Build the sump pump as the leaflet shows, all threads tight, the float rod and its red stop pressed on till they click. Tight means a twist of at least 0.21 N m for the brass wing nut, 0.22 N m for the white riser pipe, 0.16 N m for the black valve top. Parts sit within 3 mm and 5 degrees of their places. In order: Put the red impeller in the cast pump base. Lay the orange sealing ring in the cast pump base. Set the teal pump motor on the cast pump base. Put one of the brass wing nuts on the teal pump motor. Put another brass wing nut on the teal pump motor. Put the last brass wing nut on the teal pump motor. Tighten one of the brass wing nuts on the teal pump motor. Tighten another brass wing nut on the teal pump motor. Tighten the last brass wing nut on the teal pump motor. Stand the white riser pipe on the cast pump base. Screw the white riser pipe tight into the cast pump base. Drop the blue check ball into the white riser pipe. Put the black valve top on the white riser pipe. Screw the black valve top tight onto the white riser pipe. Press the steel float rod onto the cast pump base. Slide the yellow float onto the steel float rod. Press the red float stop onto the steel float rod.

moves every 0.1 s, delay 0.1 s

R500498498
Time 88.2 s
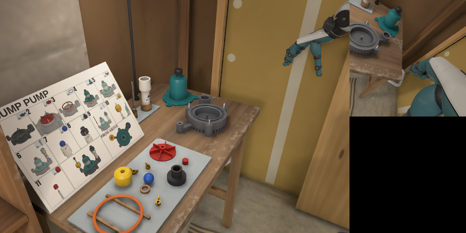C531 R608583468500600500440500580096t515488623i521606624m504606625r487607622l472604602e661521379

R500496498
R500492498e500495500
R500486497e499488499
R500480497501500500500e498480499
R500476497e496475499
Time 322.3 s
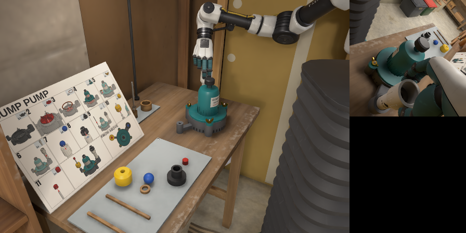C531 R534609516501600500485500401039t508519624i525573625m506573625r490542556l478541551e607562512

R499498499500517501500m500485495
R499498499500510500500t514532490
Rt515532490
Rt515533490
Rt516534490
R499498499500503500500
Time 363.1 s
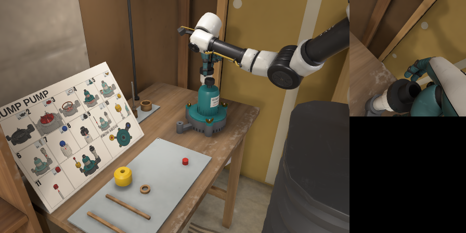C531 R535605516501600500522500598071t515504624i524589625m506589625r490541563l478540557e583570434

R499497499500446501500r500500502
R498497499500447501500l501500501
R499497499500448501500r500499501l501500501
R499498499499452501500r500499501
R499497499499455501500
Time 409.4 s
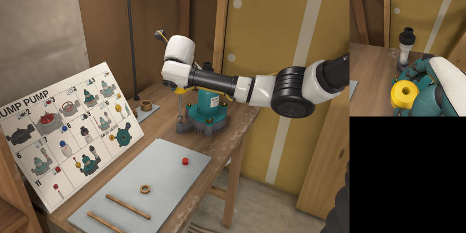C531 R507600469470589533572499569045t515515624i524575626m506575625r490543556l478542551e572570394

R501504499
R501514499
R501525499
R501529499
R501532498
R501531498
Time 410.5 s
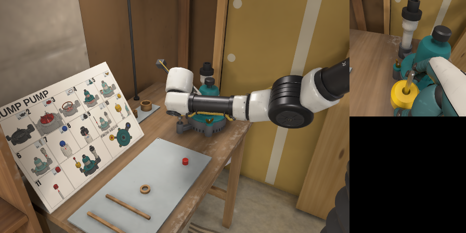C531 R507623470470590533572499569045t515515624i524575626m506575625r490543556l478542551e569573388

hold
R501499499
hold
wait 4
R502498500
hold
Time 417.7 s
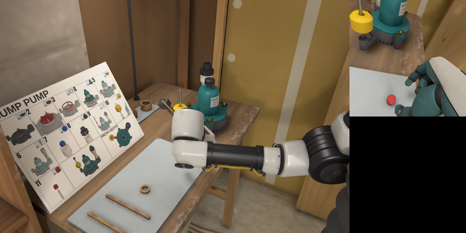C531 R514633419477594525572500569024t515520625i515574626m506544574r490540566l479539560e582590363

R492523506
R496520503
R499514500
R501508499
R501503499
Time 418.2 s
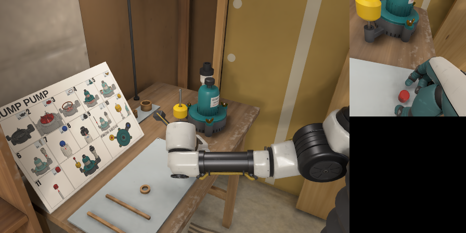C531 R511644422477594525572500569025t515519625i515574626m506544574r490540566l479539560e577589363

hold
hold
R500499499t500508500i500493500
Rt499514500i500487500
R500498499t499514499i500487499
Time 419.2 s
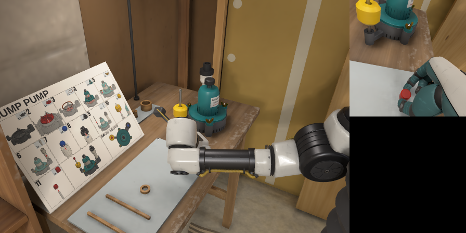C531 R511639422476594525572500569007t515531624i515561625m506544572r490540564l479539557e578589363

R500494499m500500497r500500497
Rm500500497r500500497l500501498
hold
Rm500500497r500501499l500501499
R500494504
R500486512
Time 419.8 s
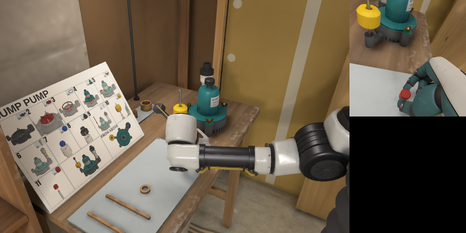C531 R511637422476594525572500569007t515531624i516562625m507544567r490540560l479540554e578589363

R499476522r499501499
R499468530
R499463534
R499461536
R500461537
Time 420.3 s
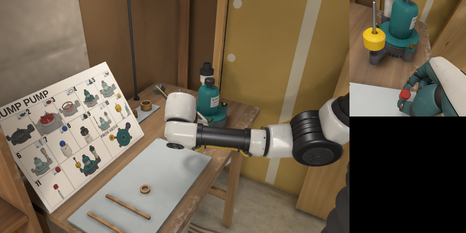C531 R510626433476594525572500569007t515531624i516562625m507544566r490541559l479541554e577585373

R500460538
R502460538
R502461537
R502462536
R502463534501500500500
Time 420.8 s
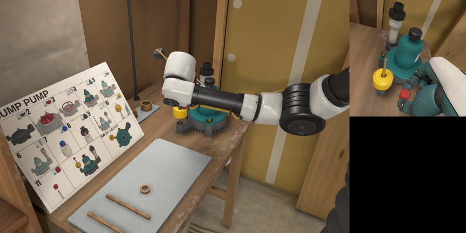C531 R510608453476594524572500569007t515531624i516562625m507544566r490541559l479541554e575576388

R502473529
R503490519
R502500510
hold
hold
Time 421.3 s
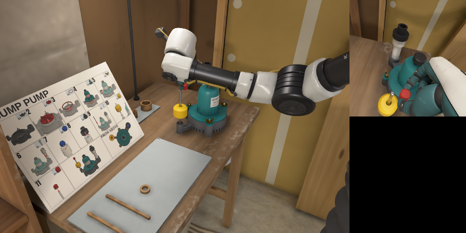C531 R511599465477594525572500569007t515531624i516562625m507544566r490541559l479541554e573569396

hold
R494499506498500501500
R489500512496500502500t502506499i500495499
R489501511497500503500
R495504505t502507498i501494498l500500499
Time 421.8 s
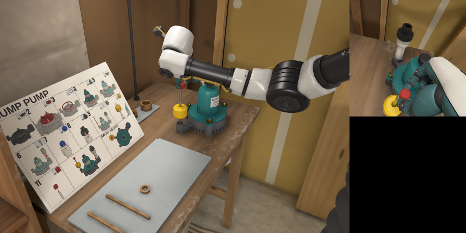C531 R508599469475594522572503569007t516531624i515562625m507544566r490541559l479541554e569567396

R499504500t501505498r500501499
R501504499500500500500t500505499i501495499
R501504498
R501504499
hold
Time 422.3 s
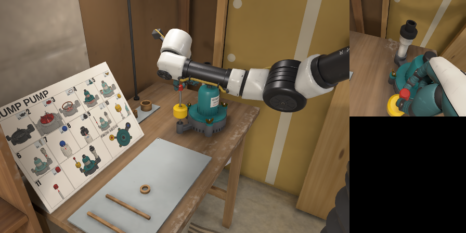C531 R507602470474594521572504569007t517531624i516562626m507544566r490542558l478541553e567567396

hold
Rt500506498i501493498
hold
hold
Rt500503499i500497499
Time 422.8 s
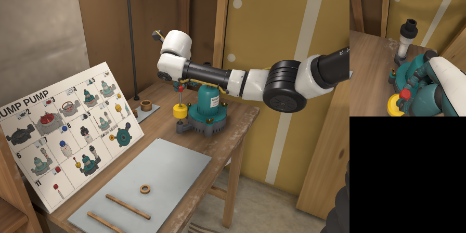C531 R507603470474594521572504569007t516531624i516562625m507544566r490542558l478541553e567567395

R501498498t500500501i500501500
Rt500498500i500503500
Rt501496500i500504500
Rt500494500i499507500m500500502r500500502l500500502
Ri500505500l501498503
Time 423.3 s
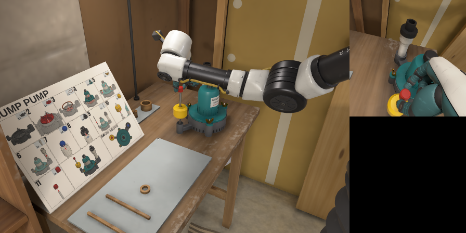C531 R507603470474594521572504569012t516528624i516566625m507544566r490542558l478541553e567567395

Rm500500502l501498503
R501498499m500500502r500500502l501499503
R501493498i499500500m500500506l500500502
R501484497r500500502l500500502
R497481494m500500502r500500502l500500502
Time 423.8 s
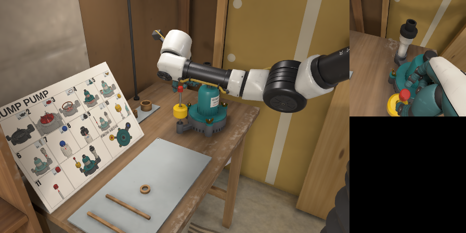C531 R507602469474594521572504569018t516524625i515570626m507544572r490542562l479539557e567567395

R490487489m500500502r500500502
R488496487
R492502490r500499501
R498505496
R500506498r500499501
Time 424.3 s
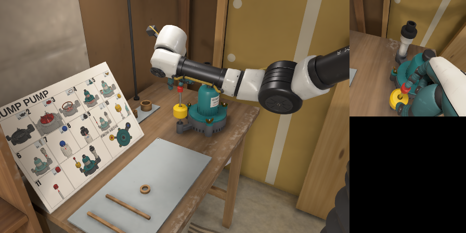C531 R503598466474594522572504569018t516524625i515570626m507543574r490542565l479539559e564566393

R500508498i500499500
R500510498r500499501
R500511499
hold
R499507498
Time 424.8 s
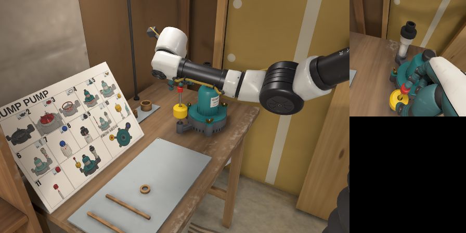C531 R504599466474594523573503569017t516524625i515568625m507544574r490540566l479539559e564567393

R498502498
R500498500i499502501
R505496504
R510497507
R512501508
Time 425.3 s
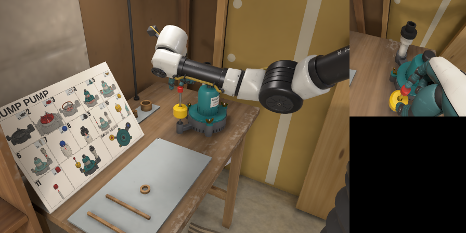C531 R504599467474594521572504569018t516524625i515569626m507544574r490540566l479539559e564566394

R510507506
R505512502
R502511499i500499500
hold
R501500499
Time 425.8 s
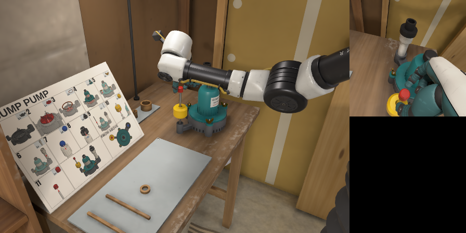C531 R507603469474594521572504569018t516524625i515570626m507544574r490540566l479539559e568567395

hold
Rt499506500i500493500
hold
Rt500506500i501492500
Rt500506499
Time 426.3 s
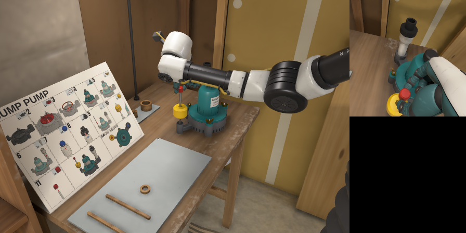C531 R507604469474594521572504569010t515529625i515563626m507544574r490540566l479539559e568567395

Rt501503499i501495499m500500499
Rt501504499i501495498m500500497r500500498l500501499
Rr500500497l501501498
Rm500500497
R500497498t500504499r500501498l500500498
R500495498
R500494499
R501493499
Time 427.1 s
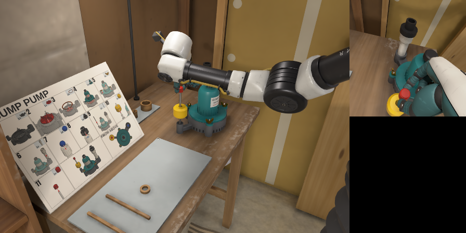C531 R507603469474594521572504569007t515531624i516562626m507544570r490541562l478539556e568567395

hold
R501494498
hold
hold
hold
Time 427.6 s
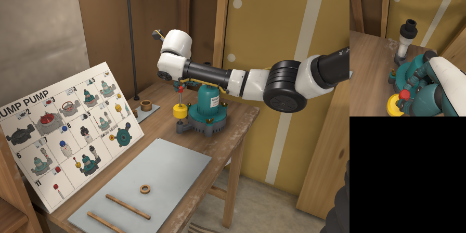C531 R507602470474594521572504569008t514531624i516562626m507544570r490541562l478539556e568567395

Rt501502499i500496499m500500499
Rt500501500i500499500
Rt500499500i500501500m500500501
Rt500497500i500503500m500500501
Rt500495500i500505500
Rt501495500i500506499m500500501r500500502l500500502
Ri500504499m500500502
Rr500499503
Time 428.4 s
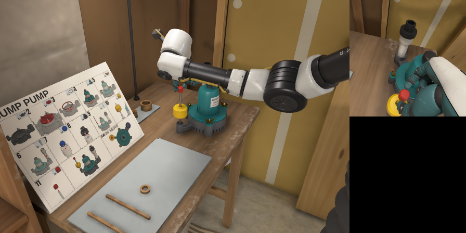C531 R507602469474594521572504569015t515526624i516568626m507544571r490541563l478539557e568567395

R502497499t500498500i500501500m499500502l501500501
R502489497l501500501
R504481494t500493500i500506500
R511479485502500499500t500485500i499515500m500500501l500500501
R519483475503500497500t500495500i499505500
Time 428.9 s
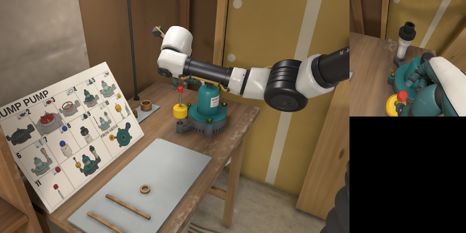C531 R507599469474594521572504569021t515522624i516572625m506544574r490540566l479539559e568567396

R523487468503500497500t500488500i500512500
R523489469503500497500t500495500i500504500
R519491473503501497500t500484500i500515500
R514493480t500479498i500519498
R508496488501500499500i500517498
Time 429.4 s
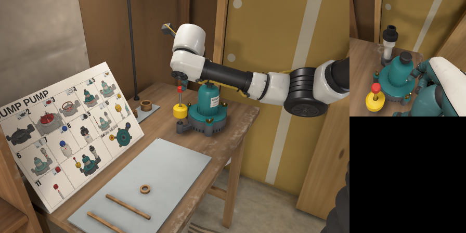C531 R517593456478594527573497569046t515506625i515589626m506544574r490540566l479539559e581572397

hold
hold
hold
hold
hold
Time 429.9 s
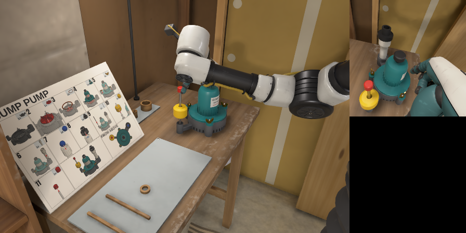C531 R519592453479594528573496569072t515488623i515606624m506544574r490540566l479539559e583573397

hold
hold
hold
hold
hold
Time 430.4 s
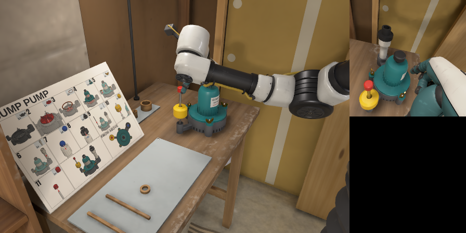C531 R519592453479594528573496569072t515488623i515606624m506544574r490540566l479539559e583573397

hold
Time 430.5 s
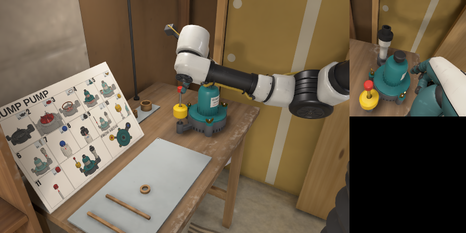C531 R519592453479594528573496569072t515488623i515606624m506544574r490540566l479539559e583573397

hold
hold
hold
hold
hold
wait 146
done
